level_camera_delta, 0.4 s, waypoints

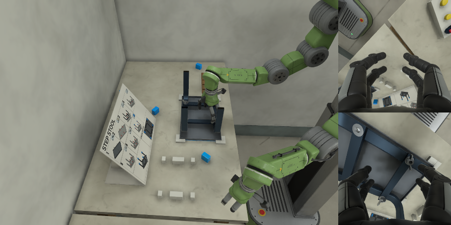R 178 933 914, 1 100 0, 46 0 -89, 103, tips 18 -59 147, 18 60 147, -18 60 147, -18 -59 147. L 207 871 401, -12 99 12, -72 0 -69, 37, tips 18 26 146, 18 -27 146, -18 -26 146, -18 27 146. Base. Camera 1874, -3 71 70, 100 4 0

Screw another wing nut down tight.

R498500502500500500513t500493500i500507500m500507500r500493500 L500500500500500500499t500499500i500500500m500500500r500500500 B500500500
